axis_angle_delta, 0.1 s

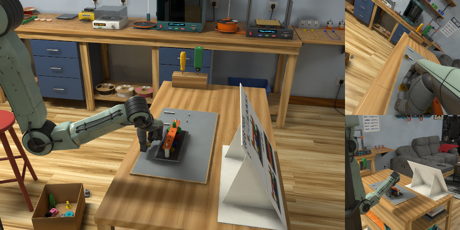R 492 -104 22, 2 1 -100, 77 64 2, 9, tips 23 36 128, 24 74 131, 8 54 76, -13 51 67. Base. Camera -8 -1076 740, 47 75 -47, 85 -52 1

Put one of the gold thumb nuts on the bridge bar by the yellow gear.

position: 0.0 0.1 1.7; rotation: 0.00 0.00 -1.00 3.0; gripper: 0.0; thumb: 0.0 0.5 -0.2; index: 0.1 -0.6 -0.2; middle: 0.0 -0.1 0.1; ring: 0.0 0.0 0.0
base: 0.0 0.0 0.0
